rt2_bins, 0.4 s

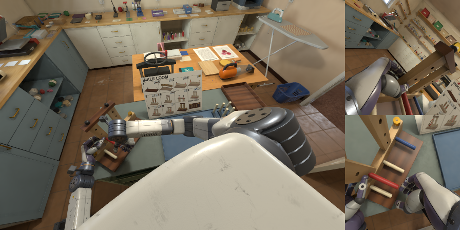R 442 59 988, -3 67 -74, 31 -70 -64, 25, tips 15 27 124, 21 67 125, 4 67 125, -12 68 122, -28 69 110. L 560 115 998, 40 -91 -10, -92 -40 -1, 16, tips 16 -31 124, 19 -62 126, 6 -62 126, -12 -62 121, -27 -59 108. Base. Camera 105 -44 1610, 45 -34 -82, -61 -79 0

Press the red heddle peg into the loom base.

0 130 128 128 128 128 128 189 128 128 128 128 128 128 128 128 128 128 128 128 128 128 128 128 128 128 128 128 128 252 128 128 128 128 128 128 128 128 128 128 128 128 128 128 128 128 128 128
